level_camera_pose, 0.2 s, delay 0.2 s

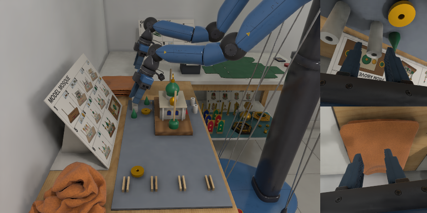R -116 445 1197, -33 94 -7, 21 0 -98, 40. L -106 495 916, -43 88 -18, 38 0 -93, 43. Base. Camera 574, 1 51 86, 100 -2 0
R471611549467594493521500402040 L474624479457588482538500407043 B500500500

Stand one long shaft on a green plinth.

L474625479457588482538500407003
